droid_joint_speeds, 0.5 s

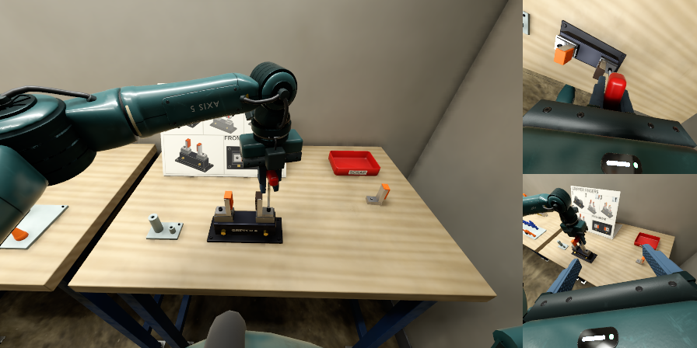R joints 116 121 -55 139 -55 72 -1, 263 -337 382, 82 36 -45, 45 -89 10, 110. L joints 98 0 -89 76 -83 93 80, 453 -73 158, 0 0 -100, 8 -100 0, 17. Torso joints 370. Base. Head -8 39. Camera 114 -11 469, 77 -10 -63, -13 -99 0

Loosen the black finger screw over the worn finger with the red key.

[0.00, 0.00, 0.00, 0.00, 0.00, 0.00, 0.00, 0.00, -0.04, -0.01, 0.06, 0.00, -0.05, 0.04, -2.13, 1.00, 0.000, 0.000, 0.000, 0.000, 0.00, 0.00]
